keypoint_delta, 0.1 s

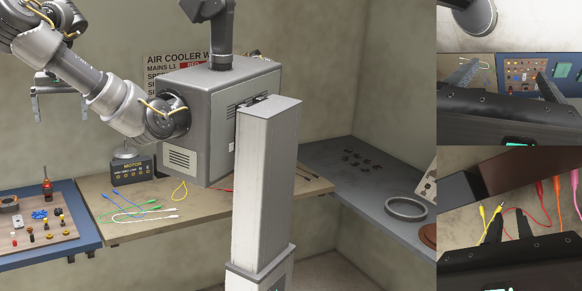R -63 884 1940, -8 98 19, 93 0 37, 26. L -414 463 1267, 0 100 0, -97 0 -22, 110. Base. Camera 969, 1 39 92, 100 -2 0

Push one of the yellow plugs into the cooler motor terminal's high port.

R443501470504501509507500500 L499500500500501500500501500 B500500500
